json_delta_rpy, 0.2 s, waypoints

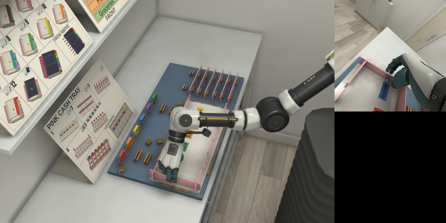R 588 -37 67, 3 8 -100, 32 94 9, 13, tips 14 33 124, 24 60 125, 7 61 126, -10 41 62, -21 39 57. Base. Camera 584 845 1261, 2 -71 -70, -100 0 -2

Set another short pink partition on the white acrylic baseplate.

{"arm": {"position": {"x": -1.0, "y": -0.3, "z": 16.3}, "thumb": {"thumb_x": 0.9, "thumb_y": 0.1, "thumb_z": 0.0}, "index": {"index_x": 0.0, "index_y": 0.1, "index_z": 0.0}, "middle": {"middle_x": 0.0, "middle_y": 0.1, "middle_z": 0.0}, "ring": {"ring_x": 0.0, "ring_y": 0.6, "ring_z": 1.9}, "little": {"little_x": 0.0, "little_y": 0.0, "little_z": 2.0}}, "base": {"forward": -0.1, "left": -0.1, "turn_left": 0.0}}
